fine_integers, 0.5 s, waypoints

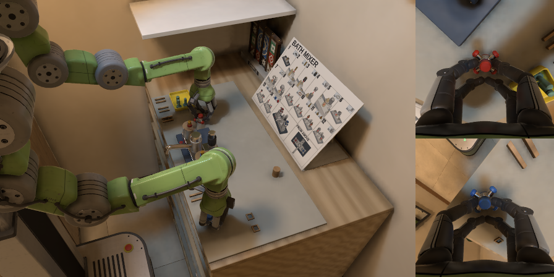R 460 -219 34, 0 0 -100, 71 71 0, 19, tips 18 -17 146, 18 18 146, -18 6 142, -18 -5 142. L 571 235 35, 0 0 -100, -71 70 0, 20, tips 18 19 146, 18 -18 146, -18 -7 143, -18 8 143. Base. Camera 280 -682 896, 22 66 -72, 95 -32 0
46009,-21898,3446,12022,29019,-27,1927,1836,-1705,14597,1842,1822,14604,-1842,586,14182,-1842,-545,14188,57050,23525,3473,12095,-28942,-20,2048,1829,1897,14615,1842,-1751,14627,-1842,-714,14287,-1842,775,14311,0,0,0

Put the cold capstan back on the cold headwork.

46005,-21893,3474,12024,29020,-25,467,1842,-24,13906,1842,-674,13505,-1842,-436,13701,-1842,476,13706,56459,22734,8083,12093,-28941,-11,422,1829,1146,14367,1842,-676,14267,-1842,-677,14273,-1842,642,14253,-5,11,0
